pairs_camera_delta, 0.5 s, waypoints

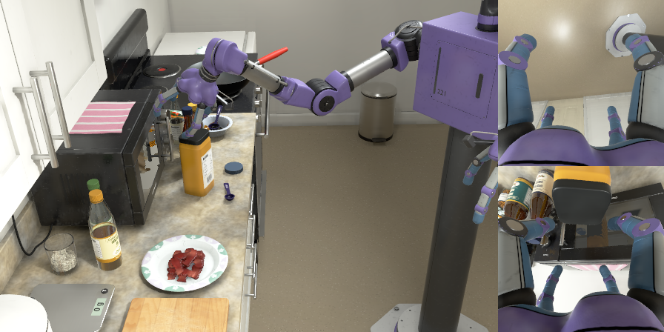R -219 -162 1782, -53 59 61, -79 -7 -61, 132, tips 0 -76 179, 77 0 179, 0 76 179, -76 0 179. L 594 76 1285, 4 86 51, -56 -40 72, 195, tips 0 110 179, 110 0 179, 0 -110 179, -110 0 179. Camera 1036, -4 -86 -51

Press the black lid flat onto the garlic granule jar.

R: position x=+7 y=+6 z=+5 rotation rx=-3.2 ry=+3.6 rz=-1.0 grip=-41 thumb thumb_x=+0 thumb_y=+20 thumb_z=+0 index index_x=-23 index_y=+0 index_z=+0 middle middle_x=+0 middle_y=-23 middle_z=+0 ring ring_x=+23 ring_y=+0 ring_z=+0 | L: position x=+0 y=+0 z=+0
